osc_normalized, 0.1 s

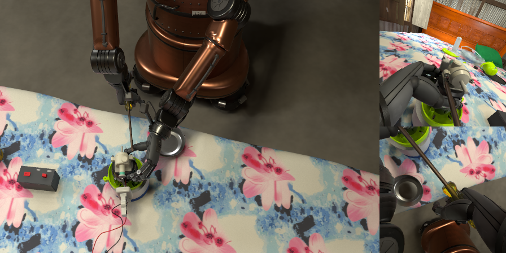R 566 -22 136, -28 70 -65, 24 -61 -76, 0, tips 29 46 96, 17 34 55, 5 33 55, -7 29 51. L 773 -6 138, 55 -76 -35, -81 -59 -1, 56, tips 12 -4 105, 17 -72 105, 3 -72 106, -11 -75 102. Camera 1172 264 1273, -44 -11 -89, -25 97 1

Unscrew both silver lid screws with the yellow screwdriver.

[-0.005, 0.011, 0.039, 0.166, 0.060, 0.009, 1.00, 0.000, 0.000, 0.000, 0.000, 0.000, 0.000, 0.000, 0.000, 0.000, 0.000, 0.000, 0.000, 0.000, 0.000, 0.000, 0.000, 0.000, 0.000, -0.01, 0.000, 0.000, 0.000, 0.000, 0.000, 0.000, 0.000, 0.000, 0.000, 0.000, 0.000, 0.000]
